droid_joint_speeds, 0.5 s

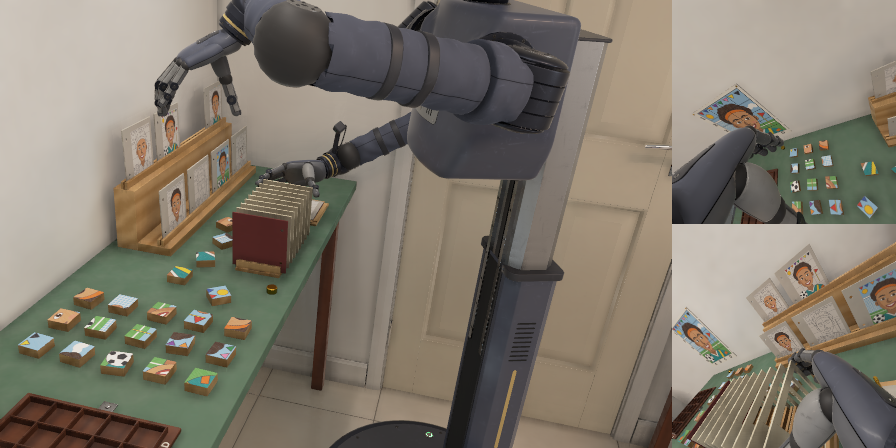R joints -48 40 16 100 -25 37 137, 323 -352 903, 38 88 -29, 92 -39 0, 96, tips 15 -26 115, 21 116 118, 4 111 123, -12 114 118, -28 103 103. L joints 99 16 -85 106 64 -94 88, 508 -30 1182, 0 0 -100, -100 0 0, 96, tips 15 12 123, 21 -106 124, 4 -106 125, -13 -107 122, -28 -104 102. Torso joints 794. Base. Camera 466 1025 1470, -17 -89 -42, -98 15 8

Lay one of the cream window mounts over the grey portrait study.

[-0.10, 0.02, 0.12, 0.09, 0.01, 0.02, 0.11, 0.00, -0.001, 0.016, 0.006, 0.000, -0.015, 0.006, 0.001, -0.013, 0.004, 0.000, -0.007, 0.002, -0.002, -0.004, 0.000, 0.00, 0.00, 0.00, 0.00, 0.00, 0.00, 0.00, 0.00, 0.000, 0.000, 0.000, 0.000, 0.000, 0.000, 0.000, 0.000, 0.000, 0.000, 0.000, 0.000, 0.000, 0.000, 0.000, -0.001, 0.000, 0.000, 0.000]
